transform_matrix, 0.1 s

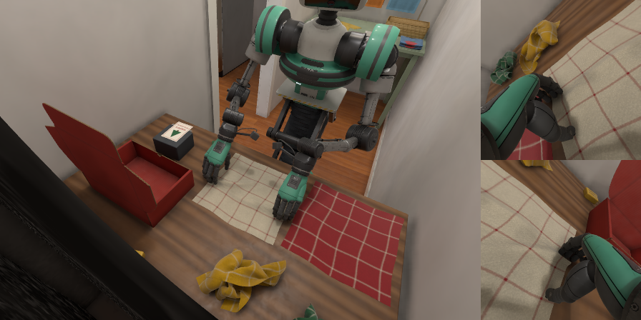R 543 -136 15, 1 -1 -100, 100 -1 1, 70, tips 15 4 124, 21 88 126, 4 90 125, -13 88 122, -27 89 109. L 551 123 15, 1 0 -100, -100 0 -1, 66, tips 15 -8 124, 21 -89 125, 4 -89 125, -13 -86 121, -28 -88 109. Base. Camera 1042 219 694, -63 -34 -70, -51 86 4
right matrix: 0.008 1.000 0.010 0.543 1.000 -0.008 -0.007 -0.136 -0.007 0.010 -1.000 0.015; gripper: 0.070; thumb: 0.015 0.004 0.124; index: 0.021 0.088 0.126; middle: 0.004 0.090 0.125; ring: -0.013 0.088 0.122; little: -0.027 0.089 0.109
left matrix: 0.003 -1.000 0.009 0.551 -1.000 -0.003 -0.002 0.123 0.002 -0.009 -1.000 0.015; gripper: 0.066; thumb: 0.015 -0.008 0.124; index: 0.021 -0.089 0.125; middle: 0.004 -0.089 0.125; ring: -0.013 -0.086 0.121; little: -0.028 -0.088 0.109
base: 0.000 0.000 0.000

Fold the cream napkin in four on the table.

right matrix: 0.008 1.000 0.009 0.544 1.000 -0.008 -0.007 -0.136 -0.007 0.009 -1.000 0.013; gripper: 0.038; thumb: 0.017 0.031 0.122; index: 0.021 0.074 0.125; middle: 0.004 0.083 0.124; ring: -0.013 0.084 0.122; little: -0.027 0.086 0.109
left matrix: 0.003 -1.000 0.007 0.551 -1.000 -0.004 -0.002 0.123 0.002 -0.007 -1.000 0.014; gripper: 0.065; thumb: 0.015 -0.007 0.124; index: 0.021 -0.086 0.125; middle: 0.004 -0.087 0.125; ring: -0.013 -0.087 0.121; little: -0.027 -0.089 0.109
